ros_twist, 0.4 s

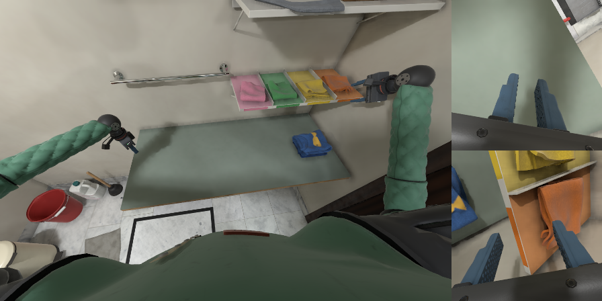R 668 -710 1180, 71 0 -70, 70 0 71, 62. L 705 430 900, 0 -6 -100, 77 64 -4, 22. Base. Head -9 54. Camera 132 -11 1603, 57 -9 -82, -15 -99 0

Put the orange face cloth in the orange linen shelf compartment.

right_twist: {linear: {x: -0.017, y: 0.019, z: -0.004}, angular: {x: 0.00, y: 0.00, z: 0.00}}
right_gripper: {position: 0.070}
left_twist: {linear: {x: -0.016, y: -0.004, z: 0.011}, angular: {x: 0.02, y: -0.04, z: 0.00}}
left_gripper: {position: 0.062}
cmd_vel: {linear: {x: 0.000, y: 0.000}, angular: {z: 0.000}}
head: {pan: 0.00, tilt: 0.00}
